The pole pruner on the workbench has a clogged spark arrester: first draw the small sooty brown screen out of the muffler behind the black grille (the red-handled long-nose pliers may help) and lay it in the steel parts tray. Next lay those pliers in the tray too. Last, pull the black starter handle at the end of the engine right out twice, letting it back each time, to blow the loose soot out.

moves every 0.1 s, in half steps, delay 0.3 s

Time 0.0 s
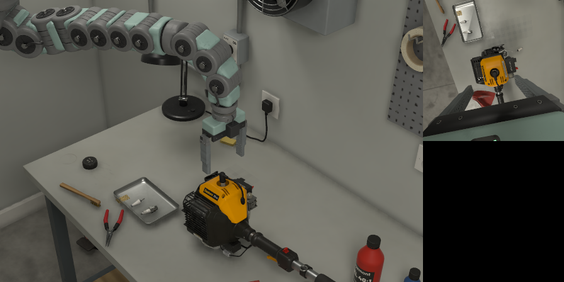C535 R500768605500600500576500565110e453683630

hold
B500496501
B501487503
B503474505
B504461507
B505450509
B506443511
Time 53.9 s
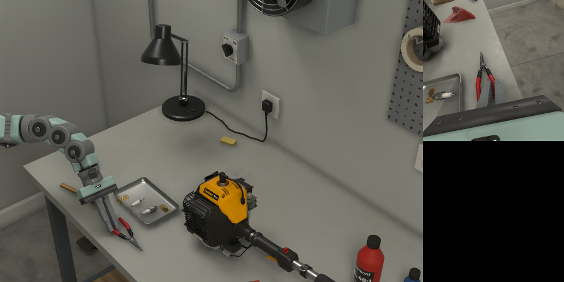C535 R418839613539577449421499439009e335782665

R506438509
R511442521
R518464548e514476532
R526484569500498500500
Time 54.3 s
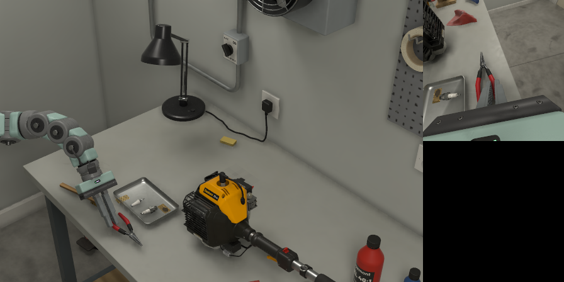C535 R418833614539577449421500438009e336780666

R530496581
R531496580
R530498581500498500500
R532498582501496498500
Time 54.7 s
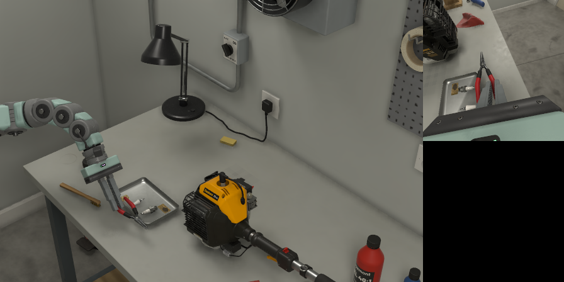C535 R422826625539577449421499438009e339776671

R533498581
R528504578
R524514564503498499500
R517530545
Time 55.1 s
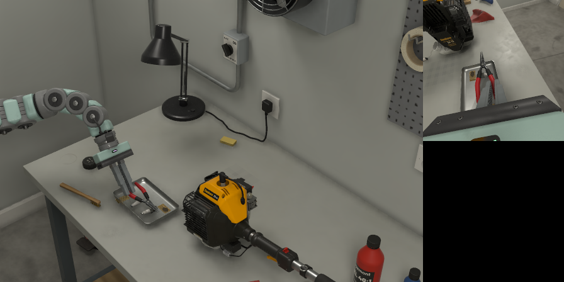C535 R429826642540576449422499437009e344774677

R505542522502498501500
R502544508
R500538500
R499530497501500498514
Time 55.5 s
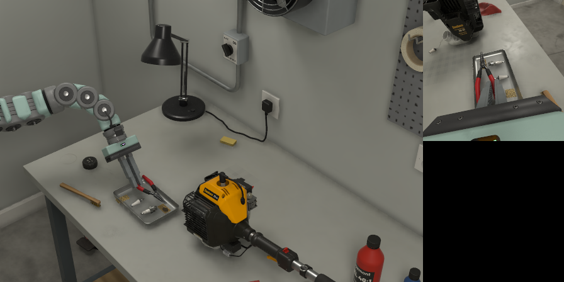C535 R433831654540576449423499437009e349773681

R501516498501500498510
hold
R499502502
hold
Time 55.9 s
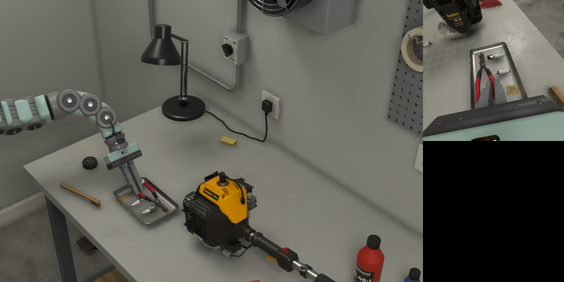C535 R433838654540576450423499437009e350776679

hold
hold
hold
R502476501
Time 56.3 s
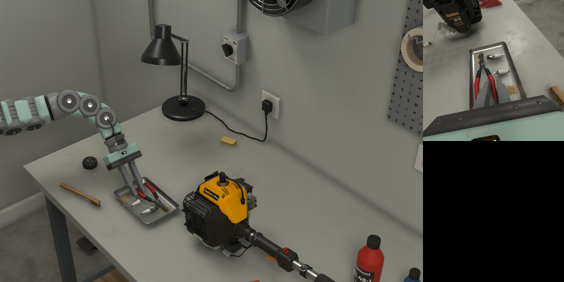C535 R433838654541576450423499436019e350777679

R504450500500498500540
R519434495499498497540
R533434487497498493540
R561430481494498487540
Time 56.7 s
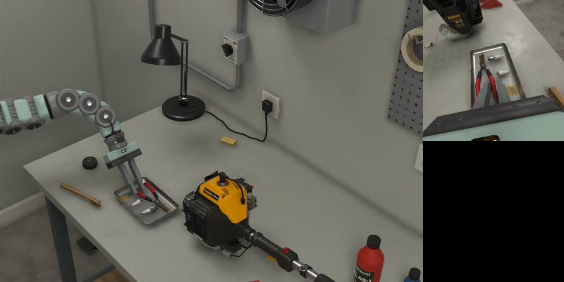C535 R433836655541577450423499436019e349776679

R577428477493496481540
R587426473494494480538
R585428472494494480500
R588426474494494480500
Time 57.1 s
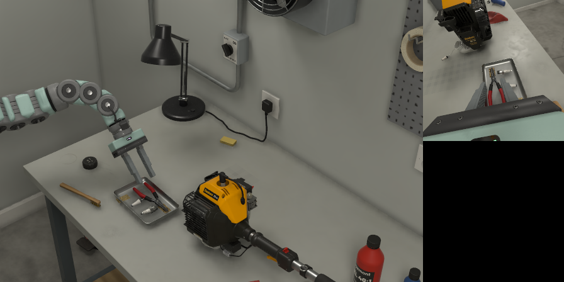C535 R443820652547572450425503435042e353771680

R588426474494492480500
R588430471494492480500
R587440469494494480500
R587458464496494484500
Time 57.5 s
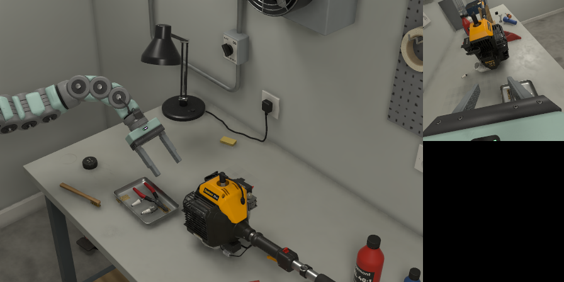C535 R459806647557564449428510432074e363768677

R579486459498496492500
R559504461
R543510472
R521512485501498498500
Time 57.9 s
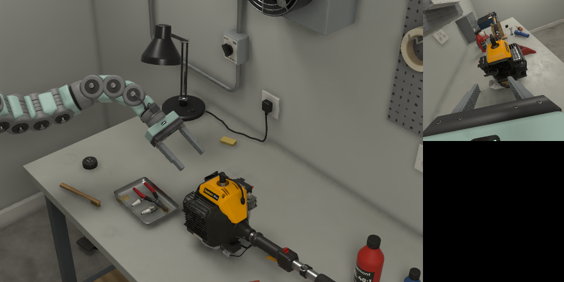C535 R480794639567553448432516428076e375765671

hold
hold
hold
hold
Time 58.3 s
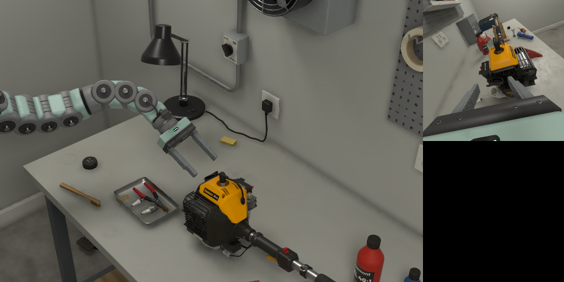C535 R488794634568552448432516428076e383763664

hold
R509510494
R517520487
R520526482501498498500
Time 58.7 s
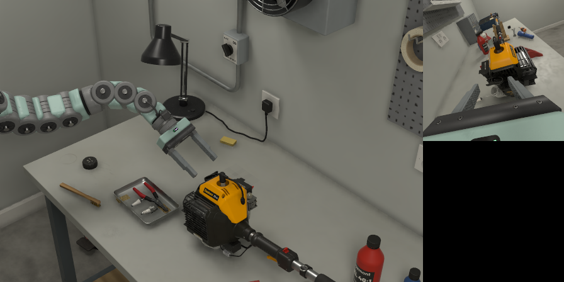C535 R488795634568552449433517428076e383764664

R520524486
R521520485
R519516488
R510514492
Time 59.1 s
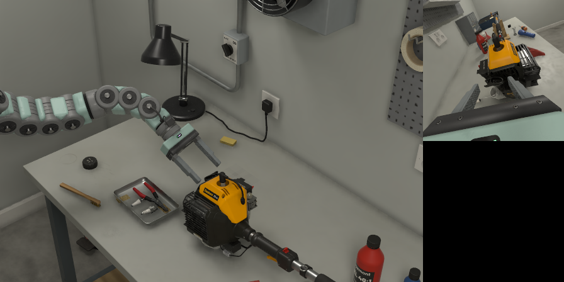C535 R491800631568552449433517428076e385764662

hold
hold
R498500499502500501460
R500500500502500501460
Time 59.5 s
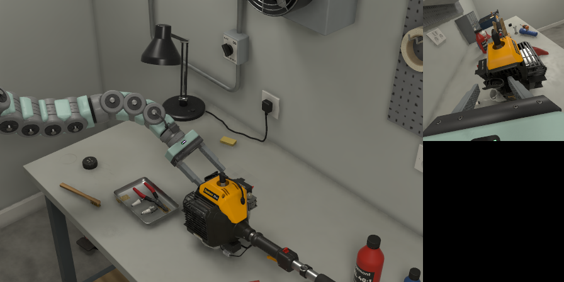C535 R494803629569552449433517427076e388765658

R500500500500500500460
hold
hold
R500498500500500500460
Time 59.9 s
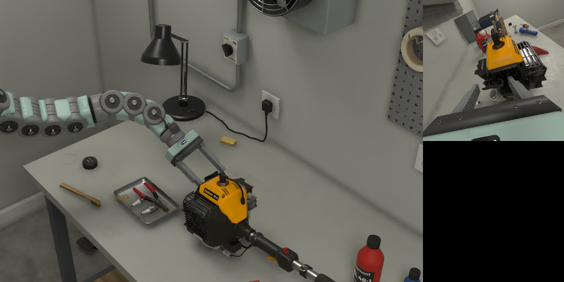C535 R494803629569552450433518427076e388764658

R500500500500500500460
R498500499500500500490
R498500499500500500490
R498500499500500500490
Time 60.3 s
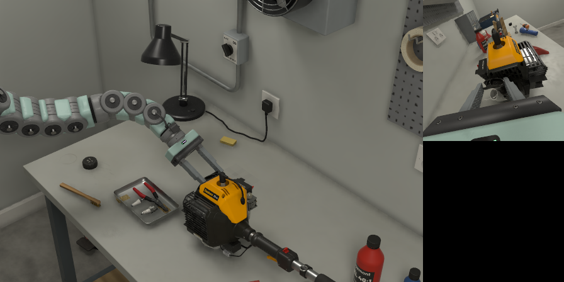C535 R494803629569552450434518427054e388765658

hold
hold
hold
hold
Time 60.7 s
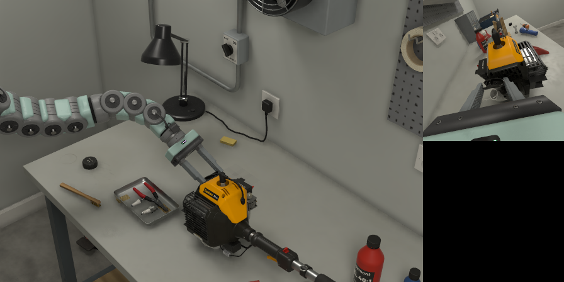C535 R494803629569552450434518427054e388764658

hold
R499474506
R500446516
R501412526
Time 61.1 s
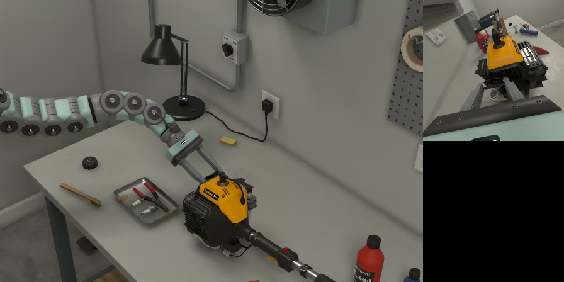C535 R494803629569552450434518427054e388764658

R499390532
R500376535
R502376536
R502374539
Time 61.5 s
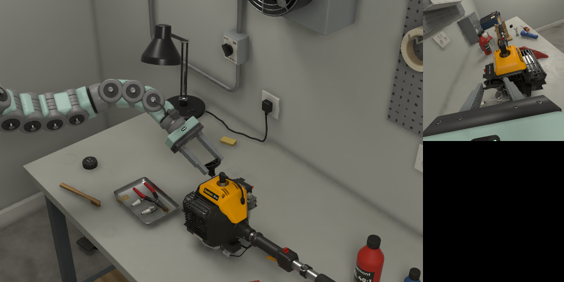C535 R494790633568553450433517428054e389760661

R502372539
R503374537
R504374540
R505374538
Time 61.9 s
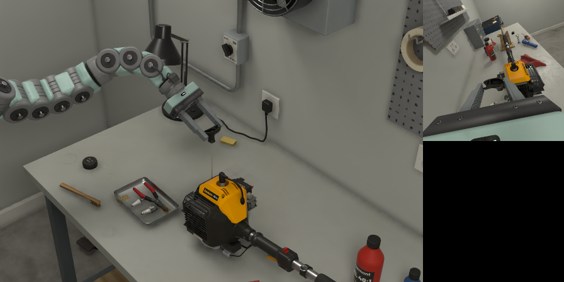C535 R494765641567554449433517428054e392745669

R504372540e513408517
R506372541
R506370541
R506370541
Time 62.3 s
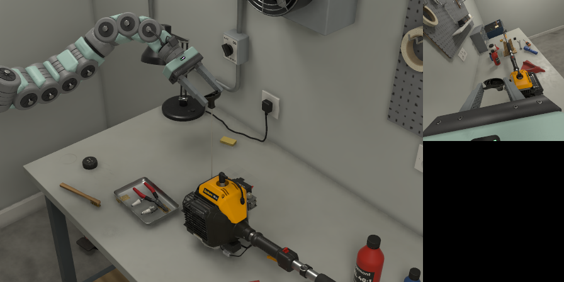C535 R494740648567554449433517428054e396728674

R504374540
R505378538
R504392533e506410513
R503416525
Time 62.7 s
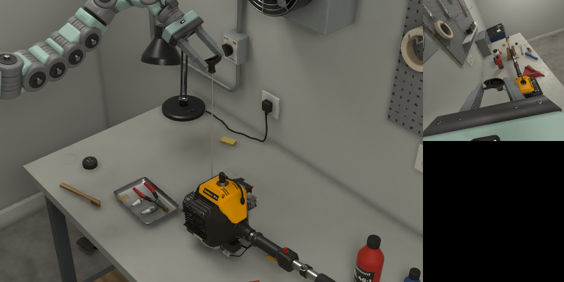C535 R494718655567554449432517428054e400706676

R503444518
R504470509
R502486504
R503512495
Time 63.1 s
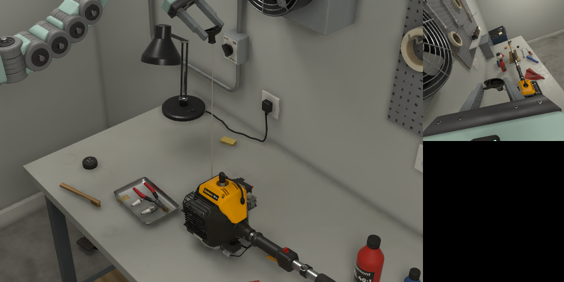C535 R494697661568554449433517428054e402687678

R503544488
R501580475e488592493
R502606466e481612496
R501620461
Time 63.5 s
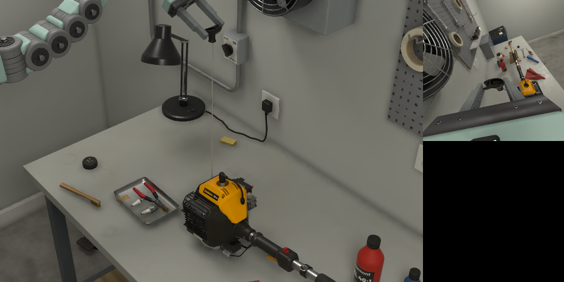C535 R494699661568553450433518428054e402687678

R499624460
R499624460
R500626458
R500624458
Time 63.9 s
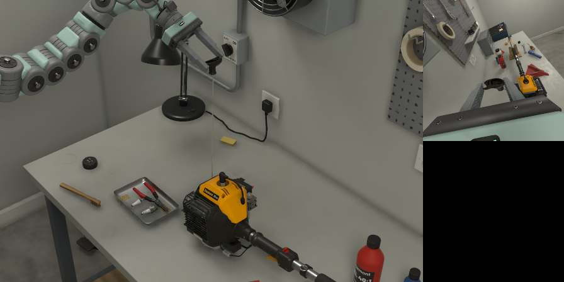C535 R494719655570553452434521427054e398709676

R500624458
R500624458
R500624458
R499622460
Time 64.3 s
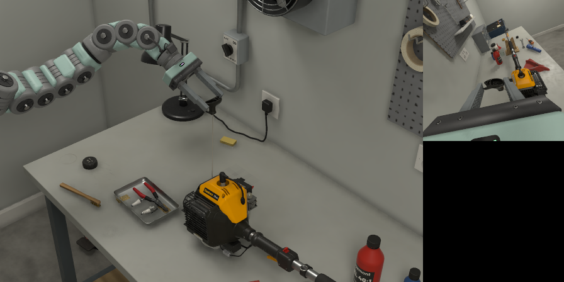C535 R494750646570552452435521427054e393731673

R499622460
R499612462
R499598467
R499572474
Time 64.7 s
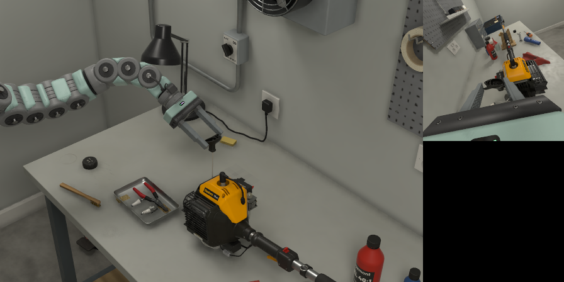C535 R494777637571552451435520427054e389749667

R501548482
R501534487
R502528489
R502516492
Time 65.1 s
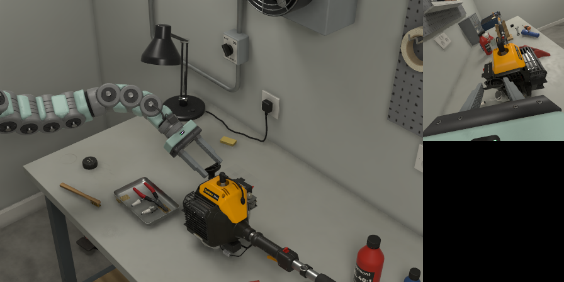C535 R494796631571552451435521427054e387761660

hold
hold
R503472507
R502444515
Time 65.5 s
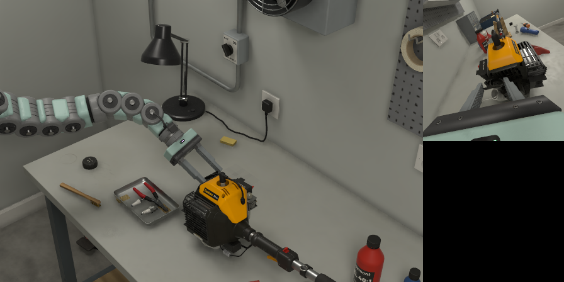C535 R493802630570552451434520427054e387764658

R503412525
R505394531
R504380535
R506374536
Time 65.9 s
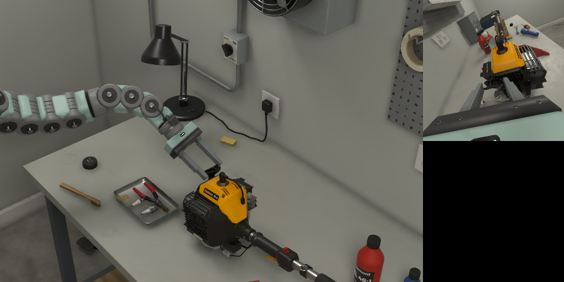C535 R493795632570553451434520427054e387761660

R506374536
R505372538
R506372536
R505370538
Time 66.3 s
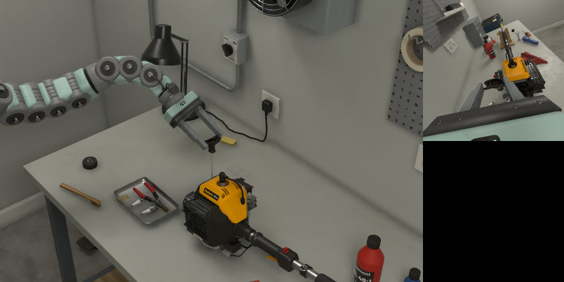C535 R494771639568554451433518428054e390748667

R505370538
R507368539
R504362540e518408520
R504360540e516404519
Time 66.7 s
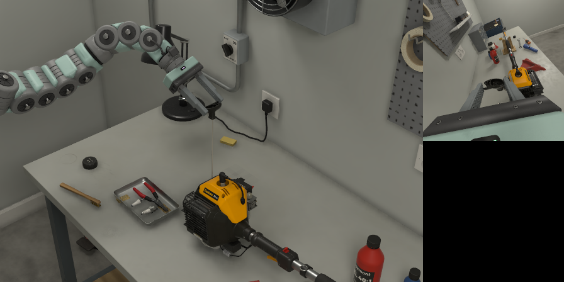C535 R494747647567554450433517428054e394731672

R506364541e514400516
R507368539
R505372538
R504386533
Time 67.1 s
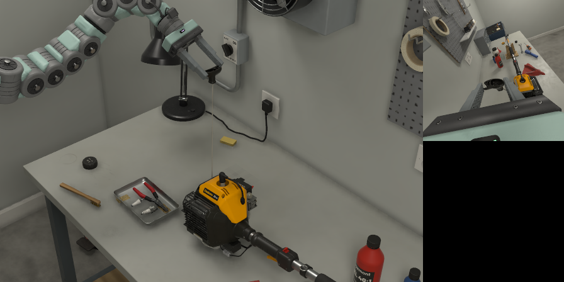C535 R494722654567554449432517428054e399712676

R503412525
R504438516
R505462510
R504478505
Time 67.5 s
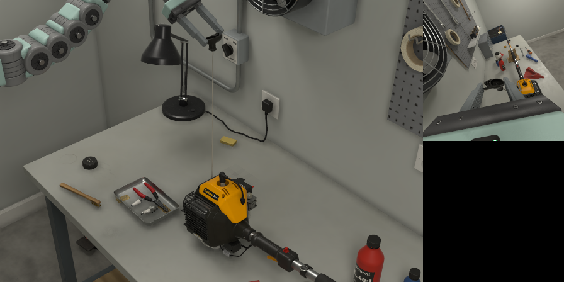C535 R494700661567554449432517428054e402690677

R502506497
R501538487
R503572476e488590497
R503600469e484610500
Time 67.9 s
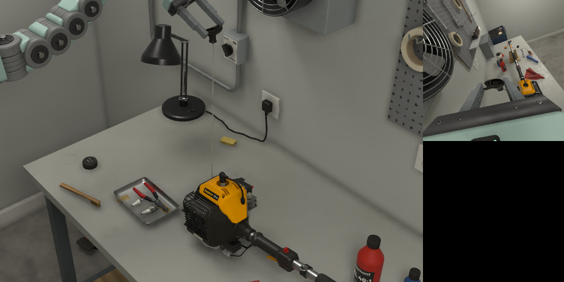C535 R494697662567554450432518428054e403684678

R499612462e480612498
R499616460e480604495
R502618462e481598493
R501620461
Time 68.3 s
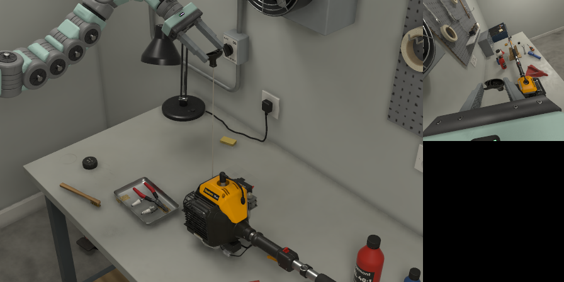C535 R494713657569553452434520428054e400703676

R501620461
R501620461
R502620459
R502620459
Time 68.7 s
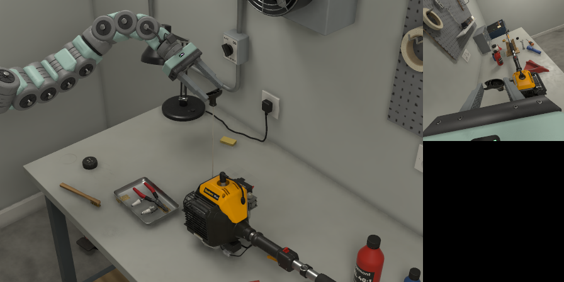C535 R494743648570552452435520427054e394726674

R501618461
R501620461
R499610462
R501596468
